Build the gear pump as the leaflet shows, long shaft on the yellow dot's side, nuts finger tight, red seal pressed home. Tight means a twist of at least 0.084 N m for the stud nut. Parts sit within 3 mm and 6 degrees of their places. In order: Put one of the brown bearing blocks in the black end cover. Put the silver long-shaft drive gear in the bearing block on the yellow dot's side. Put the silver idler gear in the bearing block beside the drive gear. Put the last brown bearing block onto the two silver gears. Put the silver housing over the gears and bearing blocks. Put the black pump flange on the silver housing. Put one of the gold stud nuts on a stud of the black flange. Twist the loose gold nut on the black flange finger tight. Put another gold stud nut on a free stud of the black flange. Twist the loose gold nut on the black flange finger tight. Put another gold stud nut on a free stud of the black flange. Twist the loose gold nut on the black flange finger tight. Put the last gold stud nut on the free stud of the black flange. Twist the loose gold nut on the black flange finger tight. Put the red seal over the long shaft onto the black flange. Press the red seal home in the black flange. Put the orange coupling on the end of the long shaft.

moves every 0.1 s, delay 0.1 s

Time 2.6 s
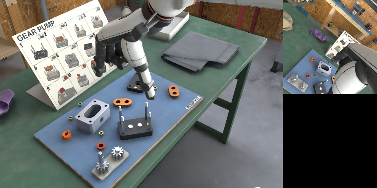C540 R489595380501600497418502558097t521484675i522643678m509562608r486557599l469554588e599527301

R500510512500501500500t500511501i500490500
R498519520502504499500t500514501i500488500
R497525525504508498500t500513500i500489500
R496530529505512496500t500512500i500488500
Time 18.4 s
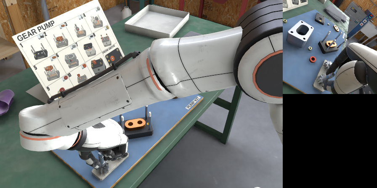C540 R471655367498600499565502576001t521549677i523582679m509561605r486557594l469555585e541538320

Rt500503499i500496498
Rt501509497i502490496m500500497r500501497l501500497
Rt502516495i503484494m500500495r500500496l501501496
Rt502517494i503483494r500500496
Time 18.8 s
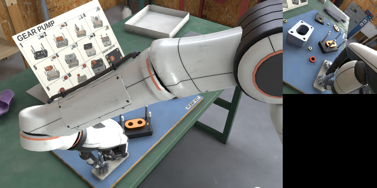C540 R471655367498600499565502576000t522550676i523580678m509562602r486557591l470556582e541538320

Rt501517495i502483494m500500495r500500496l501501496
Rm500500496r500500496
Rm500500496r500501496l501501497
Ri503483494m500500496r500501496l500501497
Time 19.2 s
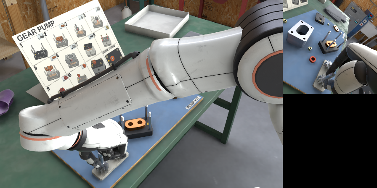C540 R471655367498600500565502576000t521550676i523580678m509562596r486558586l470557577e541538320

R501497500
R501491500m500500496r500501496l500501497
R502483500m500500496r500501496l500501497
R501472500
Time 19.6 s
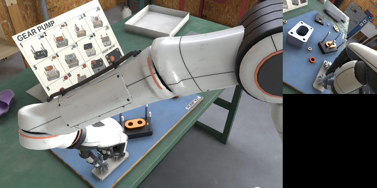C540 R472651367498600499565502576000t521550676i523580678m509562592r486559581l469559574e543537320

R500463500m500501497r499502498l500501498
R502455501
R506452506500501500500
R515461519500506500500
